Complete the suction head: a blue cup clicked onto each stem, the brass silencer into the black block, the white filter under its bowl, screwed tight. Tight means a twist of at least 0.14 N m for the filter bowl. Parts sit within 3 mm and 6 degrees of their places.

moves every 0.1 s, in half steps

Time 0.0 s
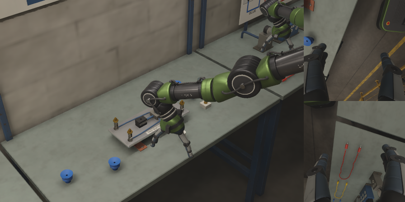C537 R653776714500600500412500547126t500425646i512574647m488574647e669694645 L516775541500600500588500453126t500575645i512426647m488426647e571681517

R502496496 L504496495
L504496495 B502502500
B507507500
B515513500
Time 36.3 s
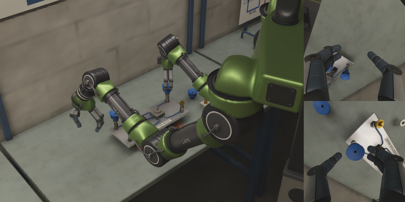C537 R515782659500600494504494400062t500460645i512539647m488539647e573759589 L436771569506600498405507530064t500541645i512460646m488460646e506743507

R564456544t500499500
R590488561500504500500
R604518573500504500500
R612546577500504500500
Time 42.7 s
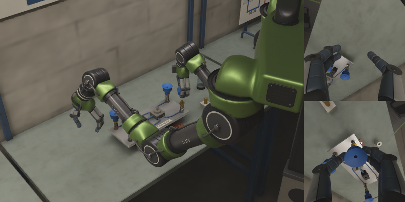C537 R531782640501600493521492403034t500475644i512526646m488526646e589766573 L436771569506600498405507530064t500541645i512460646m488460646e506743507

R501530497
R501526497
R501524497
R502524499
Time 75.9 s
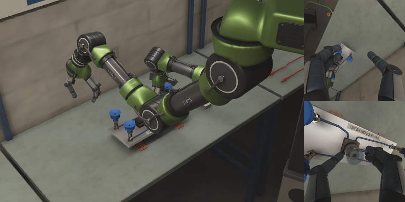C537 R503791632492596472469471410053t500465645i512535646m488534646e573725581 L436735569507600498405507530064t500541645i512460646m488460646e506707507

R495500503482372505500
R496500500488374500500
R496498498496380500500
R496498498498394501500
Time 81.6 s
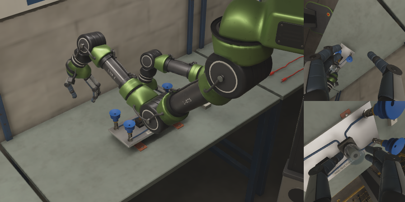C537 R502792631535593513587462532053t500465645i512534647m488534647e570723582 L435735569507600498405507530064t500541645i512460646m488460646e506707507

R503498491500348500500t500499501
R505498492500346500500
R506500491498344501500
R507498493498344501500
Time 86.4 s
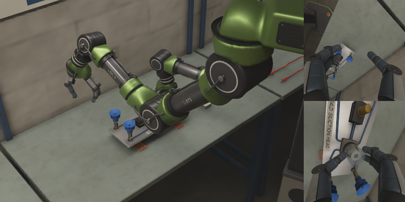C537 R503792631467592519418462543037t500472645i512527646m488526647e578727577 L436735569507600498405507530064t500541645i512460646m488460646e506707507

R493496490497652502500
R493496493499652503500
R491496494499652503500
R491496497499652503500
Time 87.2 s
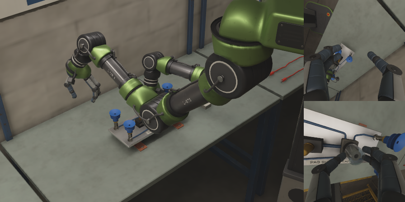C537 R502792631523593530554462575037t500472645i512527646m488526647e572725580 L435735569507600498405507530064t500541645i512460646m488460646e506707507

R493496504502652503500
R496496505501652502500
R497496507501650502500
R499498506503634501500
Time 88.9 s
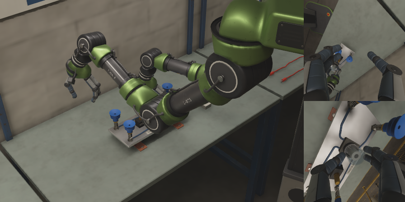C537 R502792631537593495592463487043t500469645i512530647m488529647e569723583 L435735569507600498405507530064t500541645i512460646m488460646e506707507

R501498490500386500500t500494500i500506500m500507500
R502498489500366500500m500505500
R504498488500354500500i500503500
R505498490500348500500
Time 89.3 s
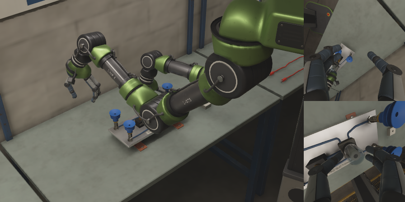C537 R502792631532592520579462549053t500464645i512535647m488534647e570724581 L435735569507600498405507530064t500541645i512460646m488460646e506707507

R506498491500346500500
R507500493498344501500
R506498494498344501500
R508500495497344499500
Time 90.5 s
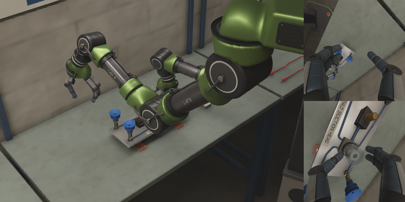C537 R503792632462592504408461511054t500464645i512535647m488535647e577727579 L435735569507600498405507530064t500541645i512460646m488460646e506707507

R503498505502344499500
R502498503502344499500
R500498504502344499500
R498498504502344499500
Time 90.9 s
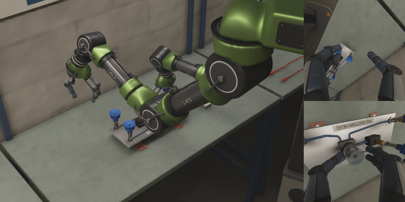C537 R503792632471592475430461439054t500464645i512535647m488535647e575726581 L435735569507600498405507530064t500541645i512460646m488460646e506707507

R496498505503344498500
R497498502503346498500
R496498500503346501500
R494498499503348501500
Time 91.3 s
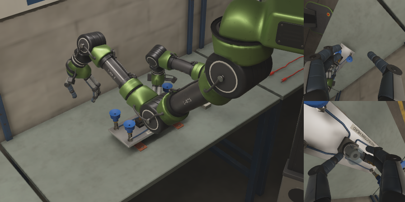C537 R502792632499592462497462408054t500464645i512535647m488535647e572724584 L435735569507600498405507530064t500541645i512460646m488460646e506707507

R494498499503356501500
R494498499503372501500
R496498498501402502500
R499498498501432502500t500504501i500495500m500496500
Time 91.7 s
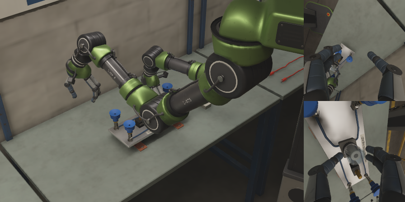C537 R502792632521593468550462422054t500464645i512535647m488535647e569723584 L435735569507600498405507530064t500541645i512460646m488460646e506707507

R499498498501462502500t500511501i500488500m500488500
Rt500512500i500488500m500488500
R502498499t500503499i500497499m500497499
Rt500508497i500493497m500494498
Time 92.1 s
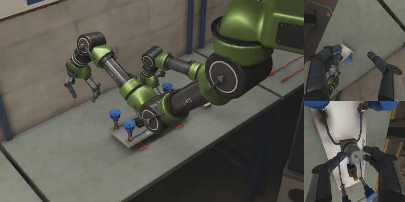C537 R502792632525593473563463431041t500470646i512529647m488528647e569722584 L436735569507600498405507530064t500541645i512460646m488460646e506707507

Rt500516495i500487496m500489497
R502498499500504500500t500519494i500485496m500486496
R503496501500528500500t500519494i500483496m500485496
R504496500500558500500
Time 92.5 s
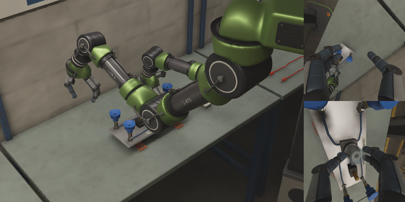C537 R502792632523593471558463428037t500473645i512528646m488527646e569723584 L435735569507600498405507530064t500541645i512460646m488460646e506707507

R507496500500596500500
R510496501500626500500
R512496500500646500500
R511498498500654500500
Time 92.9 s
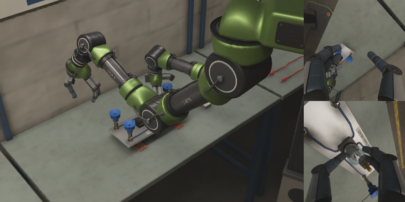C537 R503792632501593463503463407037t500472645i512527647m488526646e571724584 L435735570507600498405507530064t500541645i512460646m488460646e506707507

R511498495500658500500
R510498493499660498500
R509498492497660499500
R508498490497660499500
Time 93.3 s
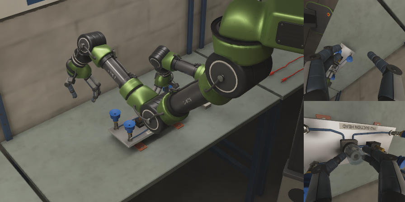C537 R503792632475593472440463429037t500472645i512527647m488526646e575725582 L436735570507600498405507530064t500541645i512460646m488460646e506707507

R507498488498658501500
R504496488497658499500
R501496487497658499500
R500496488497658499500
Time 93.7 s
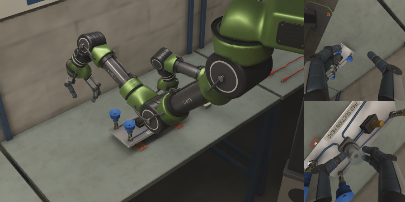C537 R503792631462593504408462508037t500472645i512527647m488526646e577727579 L436735570507600498405507530064t500541645i512460646m488460646e506707507

R497498488498658501500
R495498489498658501500
R493496490499660503500
R492496491499660503500
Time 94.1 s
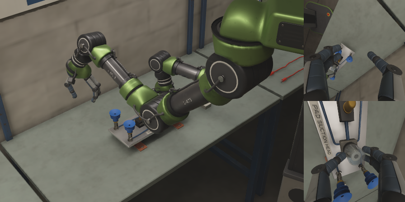C537 R503792631478593531444462574037t500472645i512527647m488526646e577727577 L436735569507600498405507530064t500541645i512460646m488460646e506707507

R491496494499660503500
R490498495499660503500
R489498498499660503500
R490498499499660503500
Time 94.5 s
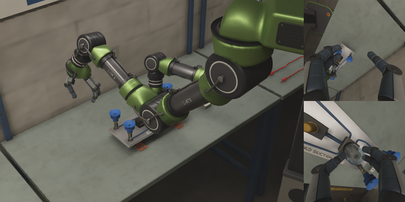C537 R503792631509593537518462591037t500472645i512527647m488526646e574726578 L435735569507600498405507530064t500541645i512460646m488460646e506707507

R491496501500660504500
R492498503502656503500
R493498504502636503500
R495498503501612502500
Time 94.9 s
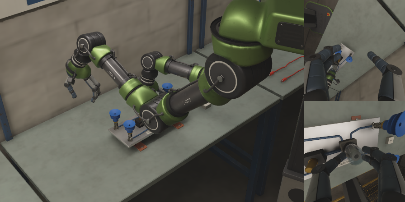C537 R502793631532593520578462550037t500472645i512527647m488526646e571724581 L435735569507600498405507530064t500541645i512460646m488460646e506707507

R496496505501592502500
R498496504501584502500
R498498504503580501500
R498498504503580501500
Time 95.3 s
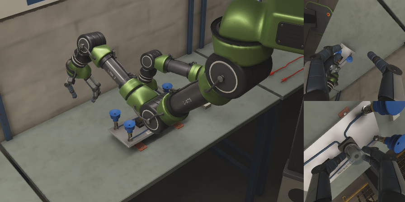C537 R502793631537593504592463511037t500472645i512527647m488526646e569723582 L435735569507600498405507530064t500541645i512460646m488460646e506707507

R500498504502578499500
R500498504502576499500
R500498500502556499500t500518495m500484495
R500498496502534499500i500487495m500482494
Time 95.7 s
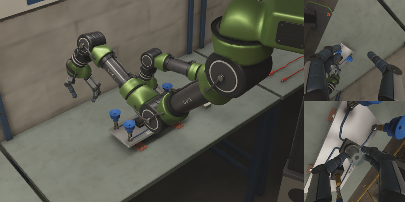C537 R502793632536593491590463478036t500474644i512524646m488529647e569723584 L436735570507600498405507530064t500541645i512460646m488460646e506707507

hold
R500498493
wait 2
Rt500512497i500491498m500485496
Rt500504499i500497499m500495499
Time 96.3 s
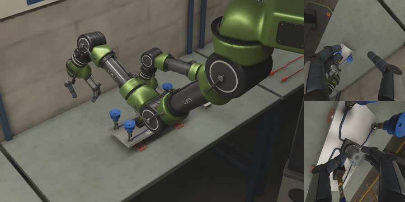C537 R502793632535593490590464475036t500474644i512525646m488529647e569723584 L436735570507600498405507530064t500541645i512460646m488460646e506707507

R500496493t500499500i500501500m500501500
Rt500498500i500502500m500502500
Rt500497500i500502500m500503500
Rt500496500i500503500m500504500
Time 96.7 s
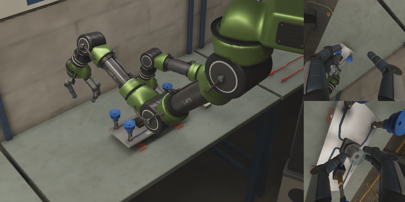C537 R502792632535593490589463474042t500471644i512529646m488532647e568723583 L435735569507600498405507530064t500541645i512460646m488460646e506707507

R501498494t500491501i500509500m500506500
Ri500510500
Rm500503499
Ri500502500
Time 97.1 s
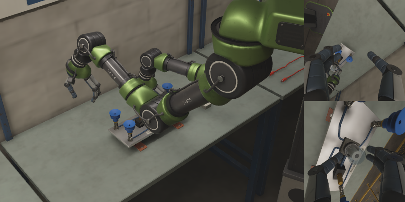C537 R502792631536593490589463474057t500463645i512537646m488537646e568723583 L435735569507600498405507530064t500541645i512460646m488460646e506707507

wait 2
R502494499
R502480499
R502460499
R503432498
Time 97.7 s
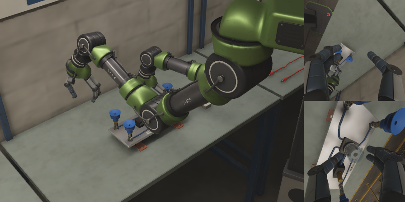C537 R502789632536593490589463474057t500463645i512537647m488537646e569723583 L435735569507600498405507530064t500541645i512460646m488460646e506707507

R506410494
R514390489
R526382478
R547386465
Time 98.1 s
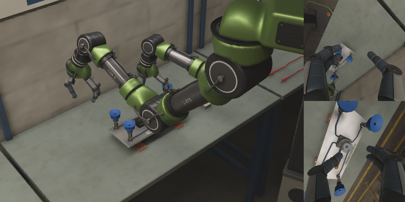C537 R504773630535593490589463474057t500463645i512537647m488537646e571724582 L435735569507600498405507530064t500541645i512460646m488460646e506707507

R567400452
R580424443
R584446438
R577466443
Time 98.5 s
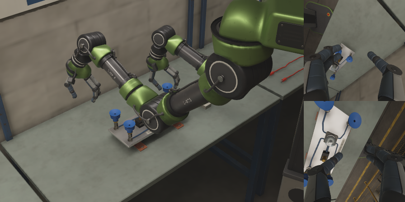C537 R515761622535593491589464474057t500463645i512537647m488537646e579728576 L436735569507600498405507530064t500541645i512460646m488460646e506707507

R569480448
R553490461
R541496471
R524498482
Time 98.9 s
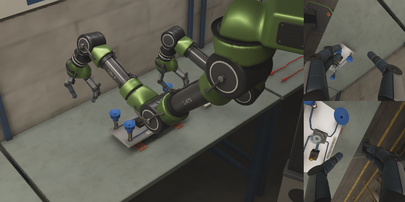C537 R523760616535593490589463474057t500463645i512537647m488537646e586730571 L435735569507600498405507530064t500541645i512460646m488460646e506707507

hold
hold
hold
hold
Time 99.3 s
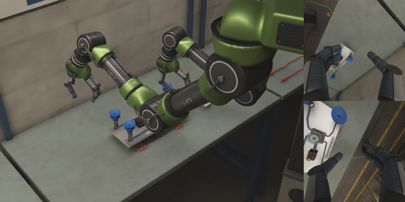C537 R524760616536593490589463474057t500463645i512537647m488537646e587730570 L435735569507600498405507530064t500541645i512460646m488460646e506707507

hold
hold
hold
hold
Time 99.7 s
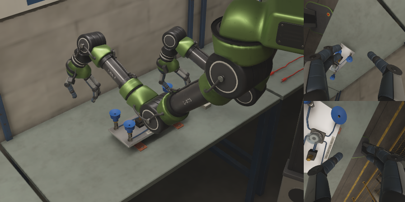C537 R524760616536593490589463474057t500463645i512537647m488537646e587730570 L435735569507600498405507530064t500541645i512460646m488460646e506707507

hold
hold
hold
hold
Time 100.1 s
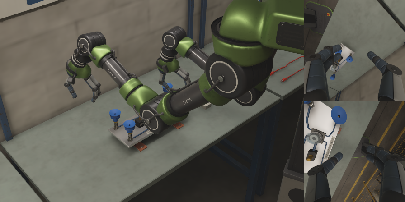C537 R524760616536593490589463474057t500463645i512537647m488537646e587730570 L435735569507600498405507530064t500541645i512460646m488460646e506707507

done
